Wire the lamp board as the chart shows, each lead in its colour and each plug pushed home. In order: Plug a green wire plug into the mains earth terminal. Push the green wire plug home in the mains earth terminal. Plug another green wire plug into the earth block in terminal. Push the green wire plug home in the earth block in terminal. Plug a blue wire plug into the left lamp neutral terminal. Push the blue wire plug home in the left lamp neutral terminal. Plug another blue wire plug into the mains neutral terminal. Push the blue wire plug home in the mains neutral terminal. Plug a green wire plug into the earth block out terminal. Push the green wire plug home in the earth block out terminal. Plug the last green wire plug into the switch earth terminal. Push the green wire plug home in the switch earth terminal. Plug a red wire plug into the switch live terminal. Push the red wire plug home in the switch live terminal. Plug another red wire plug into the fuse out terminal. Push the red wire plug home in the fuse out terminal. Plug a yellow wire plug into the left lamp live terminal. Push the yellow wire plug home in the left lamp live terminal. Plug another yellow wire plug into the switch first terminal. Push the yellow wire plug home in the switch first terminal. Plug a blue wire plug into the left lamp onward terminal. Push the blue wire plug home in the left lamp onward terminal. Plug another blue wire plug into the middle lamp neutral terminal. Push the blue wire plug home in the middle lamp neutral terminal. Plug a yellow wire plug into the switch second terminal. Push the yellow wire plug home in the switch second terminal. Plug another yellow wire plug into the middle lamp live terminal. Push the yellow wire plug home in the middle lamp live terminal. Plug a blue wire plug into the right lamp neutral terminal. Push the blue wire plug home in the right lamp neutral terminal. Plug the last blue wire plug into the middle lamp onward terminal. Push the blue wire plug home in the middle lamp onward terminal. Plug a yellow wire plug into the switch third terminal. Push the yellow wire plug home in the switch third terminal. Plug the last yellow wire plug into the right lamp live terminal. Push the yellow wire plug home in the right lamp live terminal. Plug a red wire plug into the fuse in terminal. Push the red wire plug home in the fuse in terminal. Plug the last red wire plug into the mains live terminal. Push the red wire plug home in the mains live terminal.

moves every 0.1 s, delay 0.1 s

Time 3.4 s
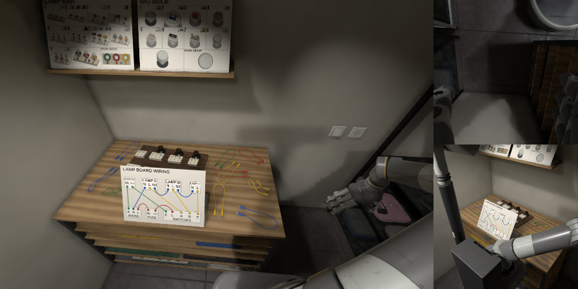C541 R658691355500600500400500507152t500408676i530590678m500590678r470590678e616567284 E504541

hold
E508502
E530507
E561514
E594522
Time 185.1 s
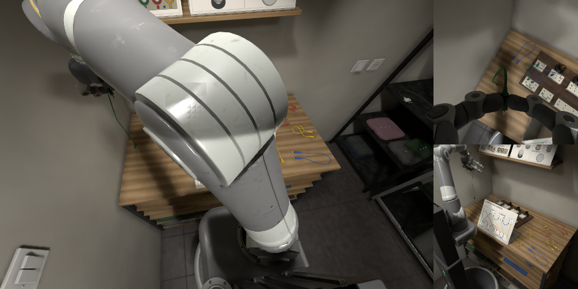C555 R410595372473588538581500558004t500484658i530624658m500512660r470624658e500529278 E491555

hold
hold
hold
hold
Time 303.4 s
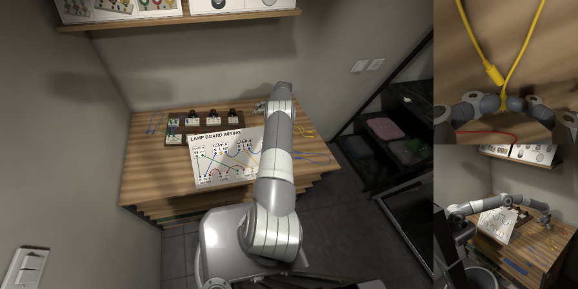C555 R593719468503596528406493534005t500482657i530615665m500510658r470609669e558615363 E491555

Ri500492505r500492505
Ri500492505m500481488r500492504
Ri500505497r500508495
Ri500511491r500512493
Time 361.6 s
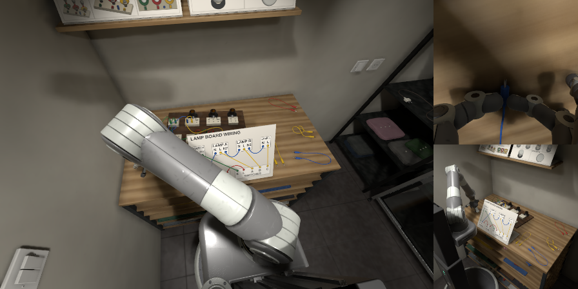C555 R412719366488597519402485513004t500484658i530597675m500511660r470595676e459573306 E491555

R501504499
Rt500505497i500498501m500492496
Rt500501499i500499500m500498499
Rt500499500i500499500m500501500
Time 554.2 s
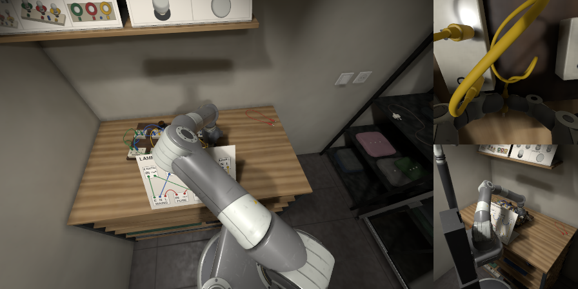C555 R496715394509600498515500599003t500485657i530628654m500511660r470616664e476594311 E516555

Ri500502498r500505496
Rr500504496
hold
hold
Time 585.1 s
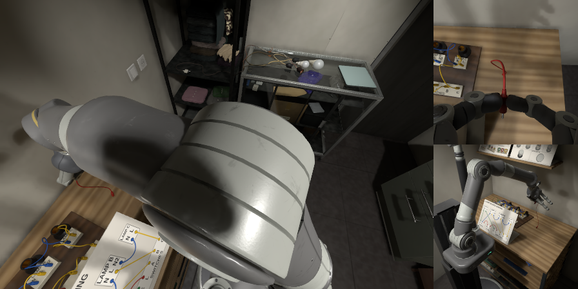C555 R392629316455588513529500596004t500483658i530622660m500511659r470626656e504533263 E516555

R498499496 B500500498
R498500497500499500500 B500500498
R499500497
R497500492500498500500
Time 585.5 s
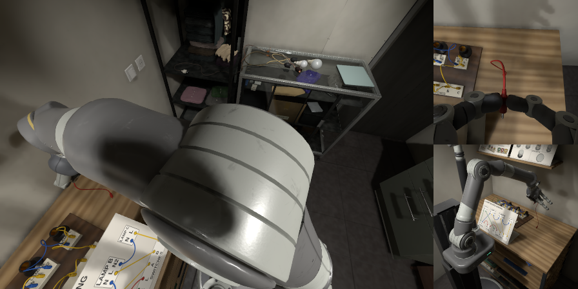C555 R391628314455588513528500596004t500483658i530622660m500511659r470626656e504533262 E516555

R495500486500497500500 B499500500
R496500488 B498500500
R499499496 B498500500
R501499502 B497500500
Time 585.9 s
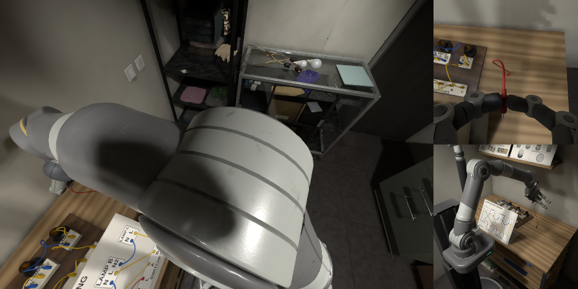C555 R389629310455588512525500597004t500483658i530622660m500511659r470626656e504533262 E516555

R502500505 B497500501
R502500504 B496500500
R502500504 B495500500
R502500505 B494500500
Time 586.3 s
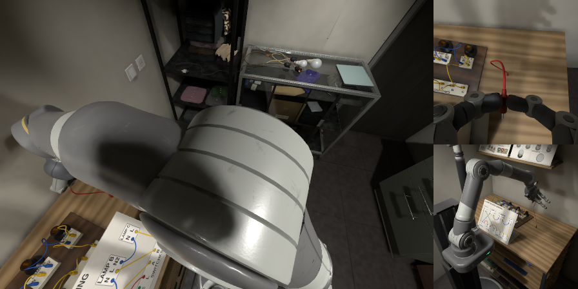C555 R389629311455588511525500597004t500483658i530622659m500511659r470626656e504533262 E516555

R501500505 B494500500
R502499506 B493500500
R503499508 B493500500
R503500508 B492500500
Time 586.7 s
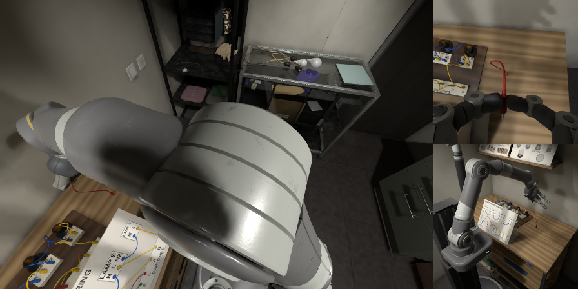C555 R390628314455588511525500597004t500483658i530622659m500511659r470626656e504534263 E516555

R502500509 B491500500
R502500509 B491500500
R503500509 B491500500
R504500511 B490500500
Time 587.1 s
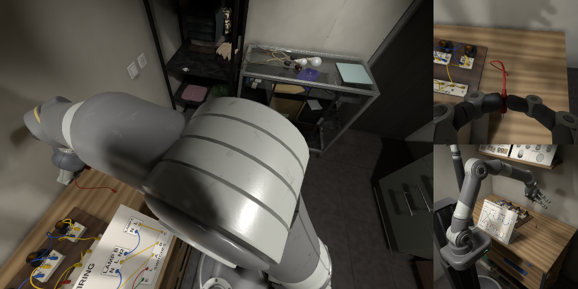C555 R391628318455588511525500597004t500483658i530622659m500511659r470626656e504534265 E516555

R504500511 B489500500
R503500510 B488500500
R503499511 B487500500
R504499512 B487500500
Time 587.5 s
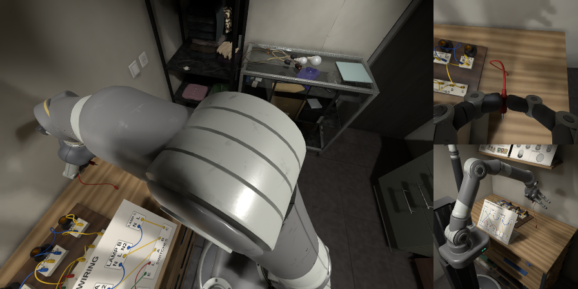C555 R392629322455588511525500597004t500483658i530622659m500511659r470626656e504534267 E516555

R504500513 B487500500
R504500514 B487500500
R504500513 B487500500
R504499513 B486500500
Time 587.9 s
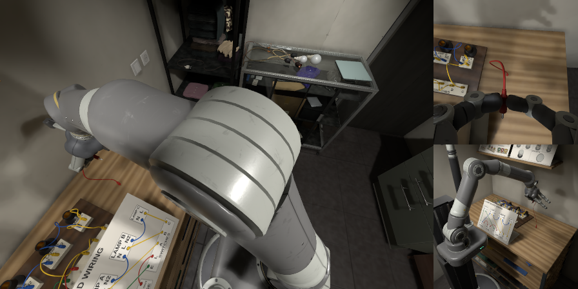C555 R394629328455588511525500597004t500483658i530622659m500511659r470626656e503535269 E516555

R504499514 B485500500
R505500514 B485500500
R505501515 B485500500
R505500516 B484500499
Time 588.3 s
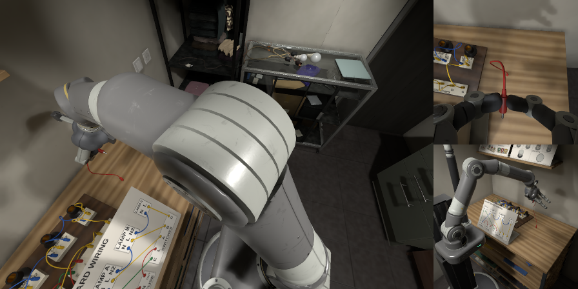C555 R396628334455588511525500597004t500483658i530622659m500511659r470626656e503536272 E516555

R505499516 B484500499
R504499515e497503504 B484500500
R505500516 B484500500
R505500516 B483500500
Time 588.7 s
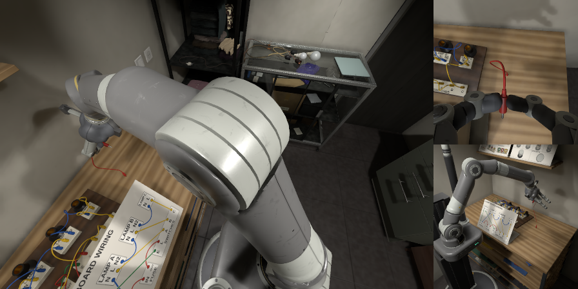C555 R398628342455588511525500597004t500483658i530622659m500511659r470626656e502537274 E516555

R505499517 B483500500
R505499516 B483500500
R505500516 B483500500
R505500517 B483500500
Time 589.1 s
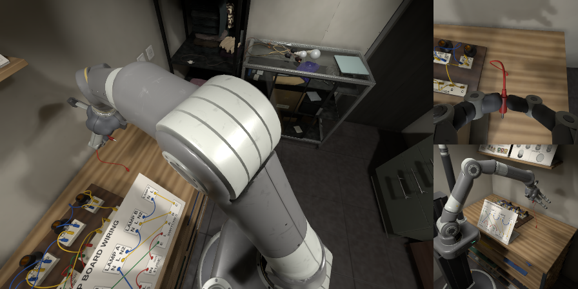C555 R400628349455588511525500597004t500483658i530622659m500511659r470626656e502538278 E516555

R505500517 B483500500
R505500516 B483500500
R505499517 B483500500
R505500516 B483500500
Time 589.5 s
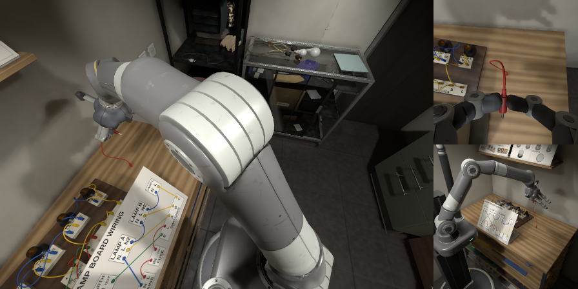C555 R402628357455588511525500597004t500483658i530622659m500511659r470626656e501540282 E516555

R505500517 B482500500
R505500517 B482500500
R505499516 B483500500
R505500516 B484500500
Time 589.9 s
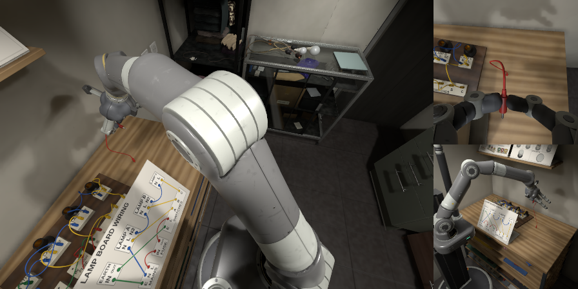C555 R404628365455588511525500597004t500483658i530622659m500511659r470626656e500543286 E516555

R505500517 B484500500
R505500517 B483500500
R505500515 B483500500
R505500515 B484500500
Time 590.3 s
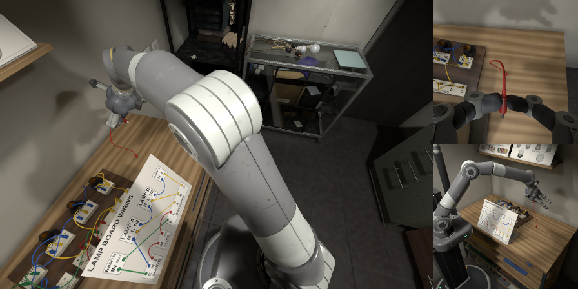C555 R406628371455588511525500597004t500483658i530622659m500511659r470626656e500545290 E516555

R505499516 B484500500
R505500515 B484500500
R504500514 B485500500
R504499514 B486500500
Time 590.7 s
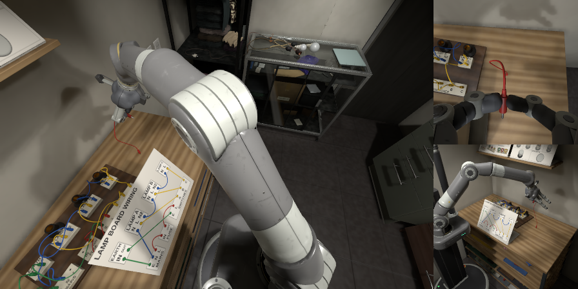C555 R408629378455589511525500597004t500483658i530622659m500511659r470626656e500547295 E516555

R505499515 B486500500
R505500514 B486500500
R503500512 B486500500
R503500513 B486500500
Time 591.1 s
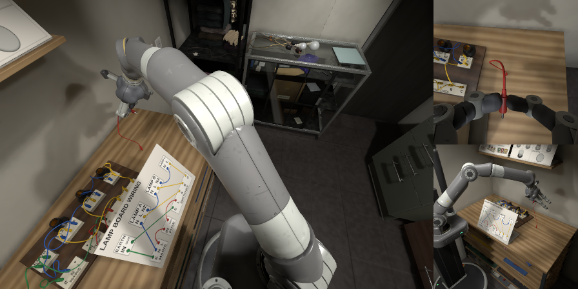C555 R410628385455588511525500597004t500483658i530622659m500511659r470626656e499551299 E516555

R504500513 B487500500
R504499512 B488500500
R504500511 B488500500
R503500511 B489500500
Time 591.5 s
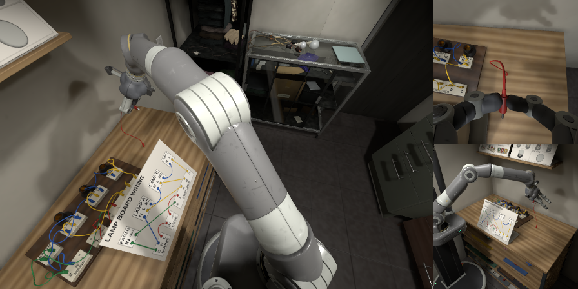C555 R411628391455588511525500597004t500483658i530622659m500511659r470626656e499553303 E516555

R503500510 B489500500
R503500510 B490500500
R503500509 B491500500
R503499509 B491500500
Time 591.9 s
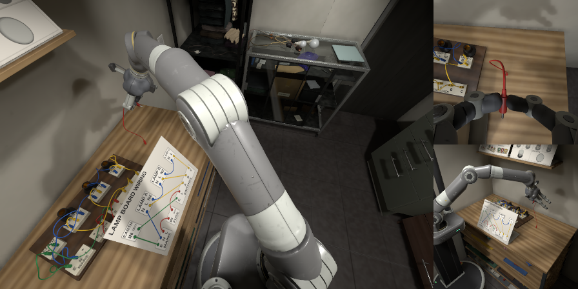C555 R412629395455588511525500597004t500483658i530622659m500511659r470626656e499556306 E516555

R503500508 B491500500
R502499507 B492500500
R502500507 B493500500
R502500507 B494500500
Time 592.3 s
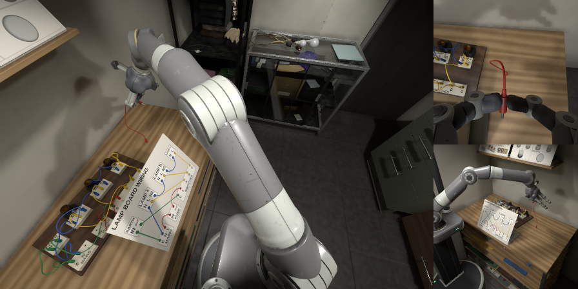C555 R413628398455588511525500597004t500483658i530622659m500511659r470626656e499558308 E516555

R502500506 B494500500
R502499505 B494500500
R502500504 B495500500
R501500503 B496500500
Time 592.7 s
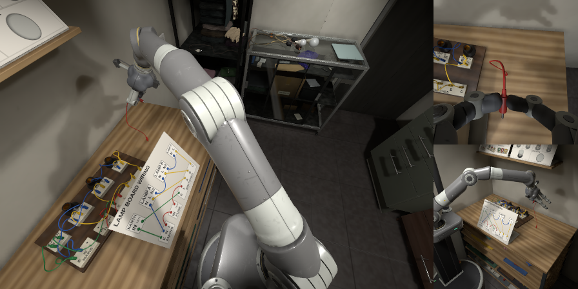C555 R414628401455588511525500597004t500483658i530623659m500511659r470626656e499560310 E516555

R501500503 B497500500
R501499502
R501499501 B498500500
hold
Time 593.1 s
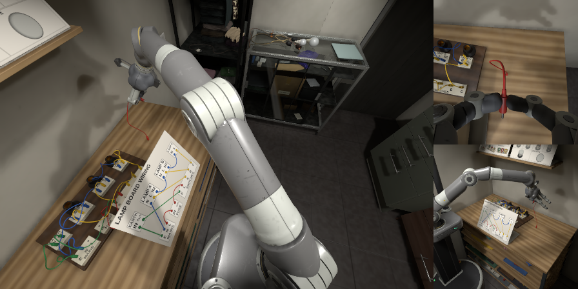C555 R415628402455588511525500597004t500483658i530623659m500511659r470626656e499561311 E516555

hold
R500500499
R500500498 B500500501
R499499496 B500500502
